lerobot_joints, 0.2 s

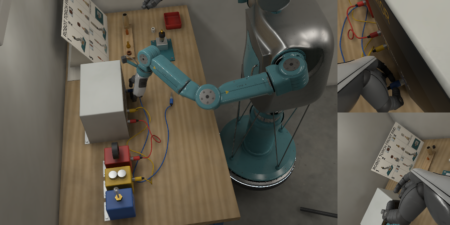R joints 92 21 -40 115 42 -110 162, 565 -75 374, 67 70 -24, 47 -66 -59, 13, tips 17 27 106, 17 67 108, 6 43 74. L joints 79 4 -59 62 40 -95 151, 664 37 49, 42 -52 -75, 2 -82 57, 9, tips 16 -30 107, 19 -62 109, 7 -45 63. Torso joints 251. Base. Camera 579 1054 1244, -4 -59 -80, -99 11 -3
{"right_j1.pos": 91.8, "right_j2.pos": 20.9, "right_j3.pos": -40.5, "right_j4.pos": 114.8, "right_j5.pos": 42.4, "right_j6.pos": -110.1, "right_j7.pos": 161.5, "right_grip.pos": 14, "right_thumb_x.pos": 17.3, "right_thumb_y.pos": 27.0, "right_thumb_z.pos": 106.5, "right_index_x.pos": 17.2, "right_index_y.pos": 67.0, "right_index_z.pos": 107.7, "right_middle_x.pos": 5.8, "right_middle_y.pos": 43.1, "right_middle_z.pos": 74.2, "left_j1.pos": 79.3, "left_j2.pos": 3.8, "left_j3.pos": -58.6, "left_j4.pos": 62.1, "left_j5.pos": 39.9, "left_j6.pos": -95.0, "left_j7.pos": 150.9, "left_grip.pos": 9, "left_thumb_x.pos": 16.3, "left_thumb_y.pos": -29.9, "left_thumb_z.pos": 107.0, "left_index_x.pos": 18.5, "left_index_y.pos": -61.9, "left_index_z.pos": 108.6, "left_middle_x.pos": 6.6, "left_middle_y.pos": -45.1, "left_middle_z.pos": 63.0, "t1.pos": 251.5, "forward.pos": 0.0, "left.pos": 0.0, "turn_left.pos": 0.0}

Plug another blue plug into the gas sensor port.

{"right_j1.pos": 91.9, "right_j2.pos": 20.8, "right_j3.pos": -40.5, "right_j4.pos": 114.7, "right_j5.pos": 42.5, "right_j6.pos": -110.3, "right_j7.pos": 161.6, "right_grip.pos": 14, "right_thumb_x.pos": 17.3, "right_thumb_y.pos": 26.9, "right_thumb_z.pos": 106.5, "right_index_x.pos": 16.9, "right_index_y.pos": 66.9, "right_index_z.pos": 107.5, "right_middle_x.pos": 5.7, "right_middle_y.pos": 43.2, "right_middle_z.pos": 74.4, "left_j1.pos": 79.0, "left_j2.pos": 7.9, "left_j3.pos": -58.4, "left_j4.pos": 74.4, "left_j5.pos": 41.0, "left_j6.pos": -100.8, "left_j7.pos": 154.4, "left_grip.pos": 14, "left_thumb_x.pos": 17.3, "left_thumb_y.pos": -26.9, "left_thumb_z.pos": 106.0, "left_index_x.pos": 17.6, "left_index_y.pos": -67.1, "left_index_z.pos": 107.7, "left_middle_x.pos": 6.6, "left_middle_y.pos": -45.1, "left_middle_z.pos": 69.0, "t1.pos": 251.0, "forward.pos": 0.0, "left.pos": 0.0, "turn_left.pos": 0.0}
